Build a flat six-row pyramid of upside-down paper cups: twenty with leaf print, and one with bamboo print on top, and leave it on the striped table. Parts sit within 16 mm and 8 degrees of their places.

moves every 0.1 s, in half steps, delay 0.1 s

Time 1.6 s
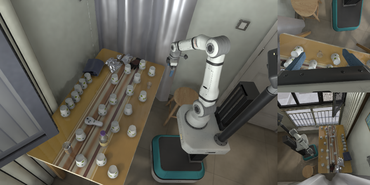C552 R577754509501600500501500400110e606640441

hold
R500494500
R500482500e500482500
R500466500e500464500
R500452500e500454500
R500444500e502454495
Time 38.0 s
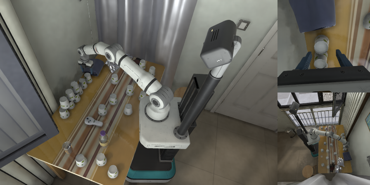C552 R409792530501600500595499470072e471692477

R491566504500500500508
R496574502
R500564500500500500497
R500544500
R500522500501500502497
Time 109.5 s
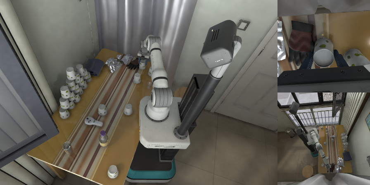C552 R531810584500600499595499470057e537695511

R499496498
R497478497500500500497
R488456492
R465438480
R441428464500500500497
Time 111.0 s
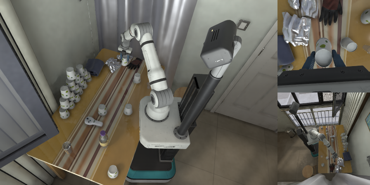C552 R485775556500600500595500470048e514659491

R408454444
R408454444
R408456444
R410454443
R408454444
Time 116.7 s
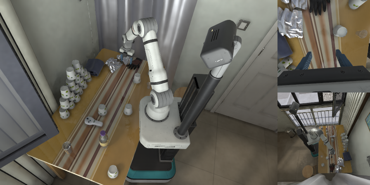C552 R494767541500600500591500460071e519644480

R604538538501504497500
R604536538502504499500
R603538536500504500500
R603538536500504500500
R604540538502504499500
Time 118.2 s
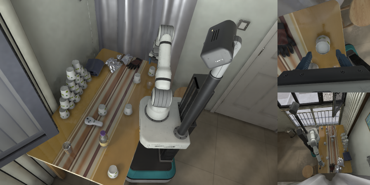C552 R554792563501600500588499452071e550666500

R498520501
R496544502500500500497
R496568500500500500508
R498574501
R499564498500500500497
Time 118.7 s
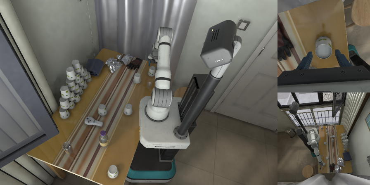C552 R554804563501600500588499452069e550674505

R500544500
R500522500
R500506500500500500497
hold
R500500500500500500497
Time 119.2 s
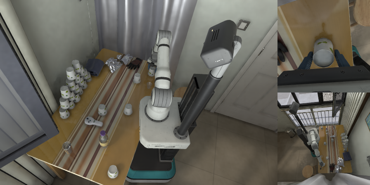C552 R554810563501600499588499452063e550679507

hold
R499500498500500500497
hold
hold
R500500500500500500497
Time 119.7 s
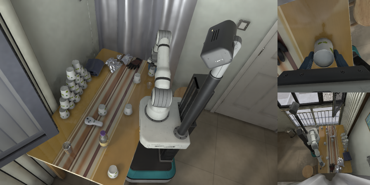C552 R554810563501600499588499452057e550679507

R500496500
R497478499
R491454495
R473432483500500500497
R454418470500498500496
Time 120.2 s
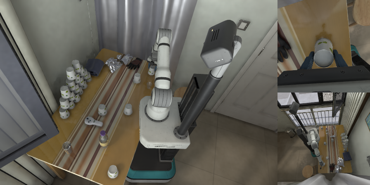C552 R551802562501600500588499452055e549672504

R440418461500498500508
R433422455500496500508
R426432449498496501508
R421440447498496501508
R416450442
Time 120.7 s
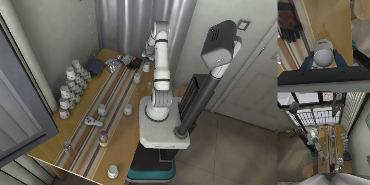C552 R533783550501600500589499455056e538652492

R414456441498498501500
R413462439498496501508
R411466440
R411470440500498500500
R409470439500498500500
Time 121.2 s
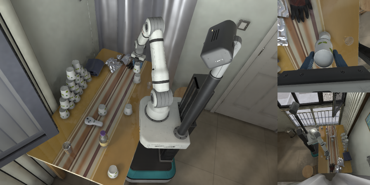C552 R512774536501600500590499457054e528643482

R409470439498496501500
R409472439499496503508
R410474438499496503500
R410472438
R410472438500498500500
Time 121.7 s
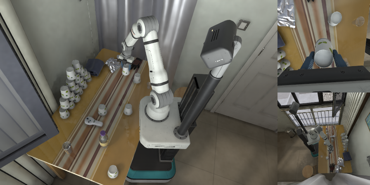C552 R489767520500600500592500460053e517636470

R409474439500496500508
R409474439498496501500
R409472439498496501500
R409472441
R410472438498498501500
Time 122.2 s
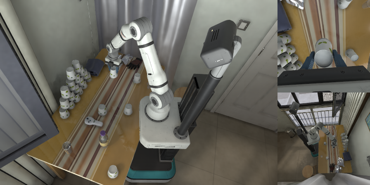C552 R465759504501600500593499462052e507633458

R410472438498496501508
R409472439
R409474439498496501500
R409474439
R409474439501496502500
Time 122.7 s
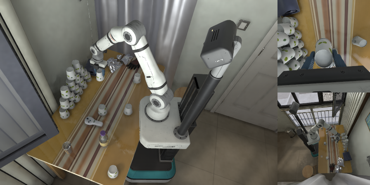C552 R438752486501600500594499465050e496633447

R409474439
R409474441498496501500
R406476444498496501508
R404478448
R401480451500498500500
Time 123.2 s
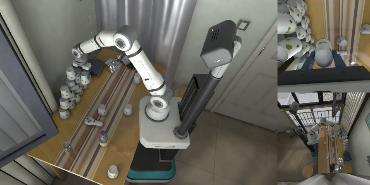C552 R417745473501600500595499468050e488636441

R396484462498496501500
R399492474
R417500484
R442504492501498502500
R471504497
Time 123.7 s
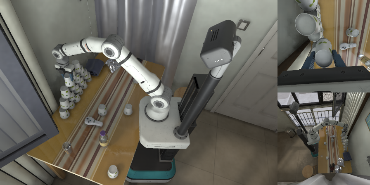C552 R392743465501600499595499470049e474648438

hold
hold
hold
hold
R490508511
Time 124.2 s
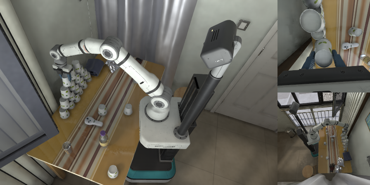C552 R390743465500600500596500470049e472650438

R480518519
R478530520
R483534516
R492526508
R499518503500500500522
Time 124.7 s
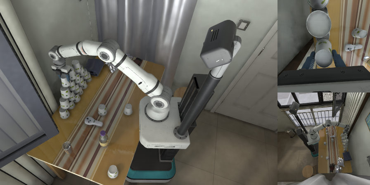C552 R386750469501600500596499470049e467657441

R500508500
hold
hold
hold
hold
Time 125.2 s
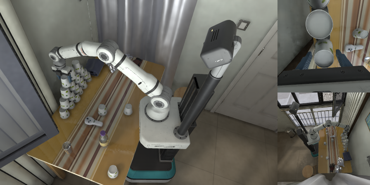C552 R386751469501600500596499470071e467658441

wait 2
R500474500
R500448500
R504434494
R512442482
R529460455
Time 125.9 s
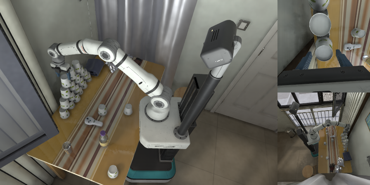C552 R386743468500600500596500470071e469655440

R547480427
R559498409
R563510403
R563518403
R564520405
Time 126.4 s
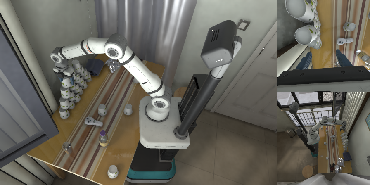C552 R397739450500600500596500470071e479641430

R564522405
R564524405
R563524403
R563522403
R561520404
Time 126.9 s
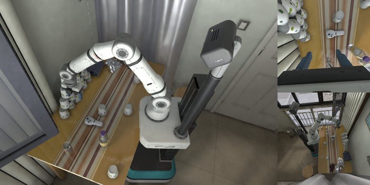C552 R415745422500600500596500471071e490630416

R561520404
R561522404
R564522405
R564522405
R562524406
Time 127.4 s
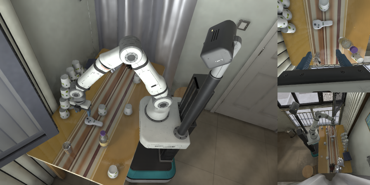C552 R431751397500600500596500471071e496627405

R562528406
R563532408
R563536410
R562540412
R561546413
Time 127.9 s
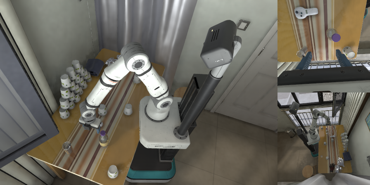C552 R448760373500600500596500471071e499627393

R561550415
R563554419
R562558421
R561562424
R559566425
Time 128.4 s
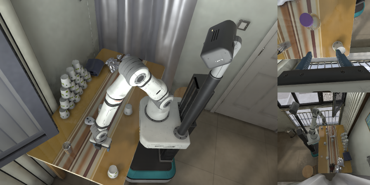C552 R462772353500600500596500471071e498632379

R558568427
R554568433
R541558450
R526544465
R514524483
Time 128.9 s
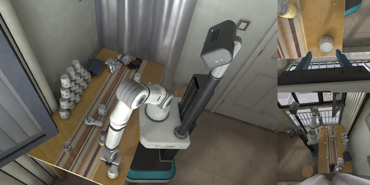C552 R477790335500600500596500471071e497645358

hold
hold
R498498501
hold
hold
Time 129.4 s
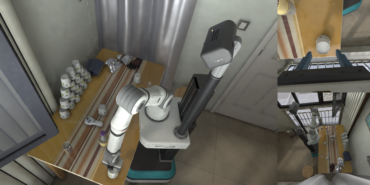C552 R478792333500600500596500471071e497646357

R497522499
R497546497500502500497
R497568497500502500508
R497576499500500500500
R500566500500500500508
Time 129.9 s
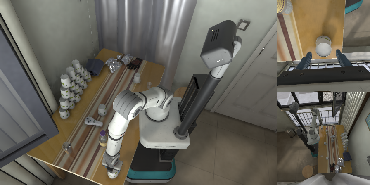C552 R477803333500600500595500470068e492656351

R500546500
R500522500
R500506500500500500497
hold
R500500500500500500497
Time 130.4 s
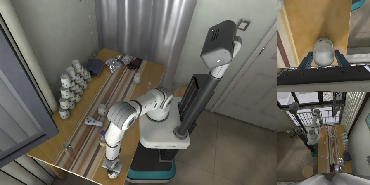C552 R477811333501600500595499470065e489662348

hold
R501500502500500500497
hold
R500498500500500500497
hold
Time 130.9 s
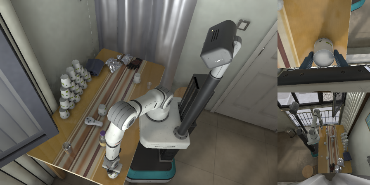C552 R477811333501600500595499470059e489662348

hold
hold
R497478503500500500497
R490456507500500500496
R469436520
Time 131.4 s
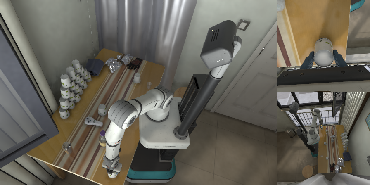C552 R477808333501600500595499470054e490660349

R450430535
R433430546
R427436553500500500497
R423442555500500500496
R422444556500500500508
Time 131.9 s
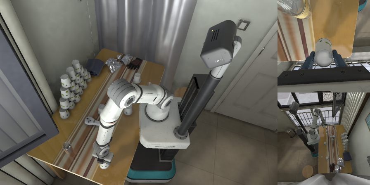C552 R462791344501600499595499470051e488647364

R422446557500500500508
R423446559
R426448565
R430448569
R439448576
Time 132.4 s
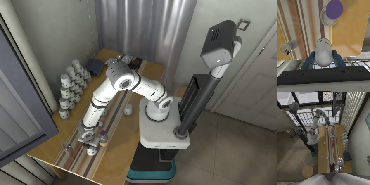C552 R442776360501600499595499470050e485640381

R445446580
R452448586
R456448589
R461450591
R463448592
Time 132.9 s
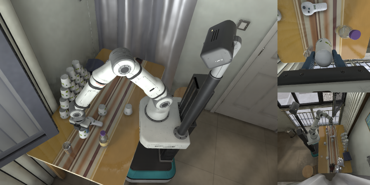C552 R427761385501600499595499470049e487633399

R466450593
R466450593
R466450593503498501500
R464448594
R466450593
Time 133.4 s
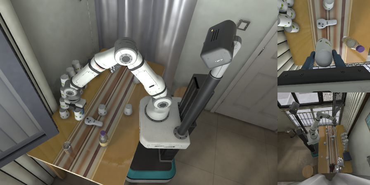C552 R420749407501600499596499471049e489631409

R466450593
R466450593
R465450596
R467450595
R465450596
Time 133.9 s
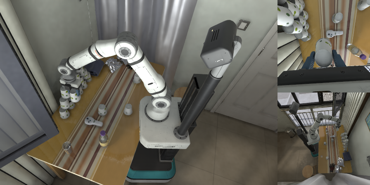C552 R410734434501600500596499471049e490631422

R464452594
R463456596
R464462598
R460468600
R458480601
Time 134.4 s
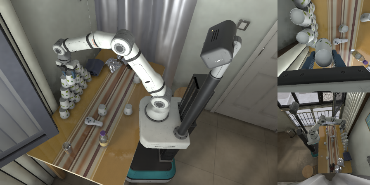C552 R402724457501600500596499470049e486635430

R459492596
R468504577
R479510553
R490506526
hold
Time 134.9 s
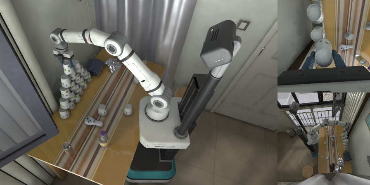C552 R394724476501600500596499470049e477646441

hold
hold
hold
R488510503
R476520506
R475532507
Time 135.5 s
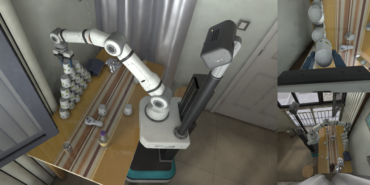C552 R393724477501600500595499470049e476647442

R482534503
R492526501
R498516501501500502522
hold
hold
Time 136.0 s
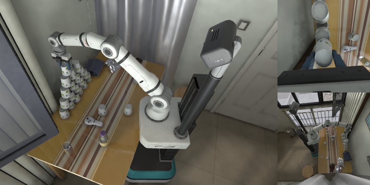C552 R389731478501600500595500470057e472652443

hold
hold
hold
hold
hold
R500476500
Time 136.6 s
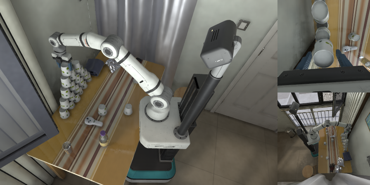C552 R389731478500600500595500470071e472652443

R500450500
R502430499
R507432495
R523454477
R545484457
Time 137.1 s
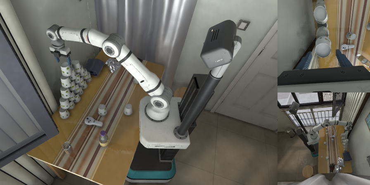C552 R390717476500600500595500470071e476647441

R564512442
R574532435
R576552439
R573564447
R570576459
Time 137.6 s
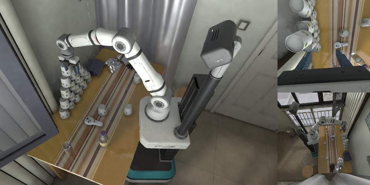C552 R407725462500600501596500470071e487635434

R567584469
R564588477
R561590480
R560592483
R561592485
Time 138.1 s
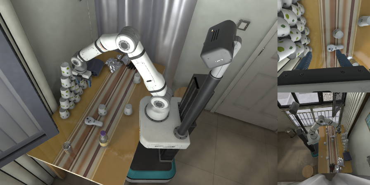C552 R425751455500600500596500471071e491632432

R561592485
R561592485
R559594485
R557594486
R555594487
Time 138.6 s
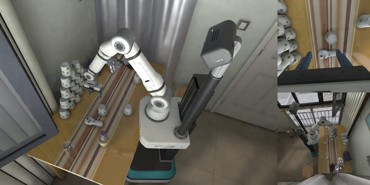C552 R440776451500600500596500471071e484637435

R552590489
R540572492
R528550494
R514526496500502500500
hold
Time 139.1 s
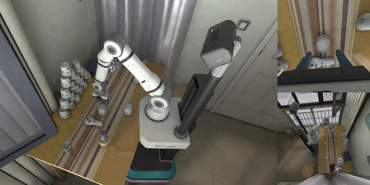C552 R449792449500600500595500470071e476646439

hold
hold
R494520502
R491544504500500500497
R493568503500500500508
R496574502
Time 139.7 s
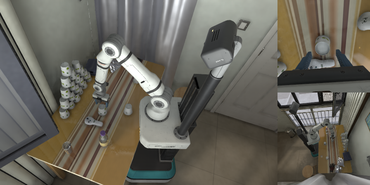C552 R448797449500600500595500470071e473650440

R500564500
R500544500500500500497
R502522499
hold
R500500500500500500497
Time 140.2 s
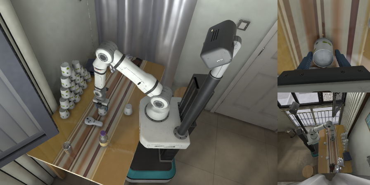C552 R447811449501600499595499470066e465661443

hold
R500500500500500500497
hold
R501500502500500500497
hold
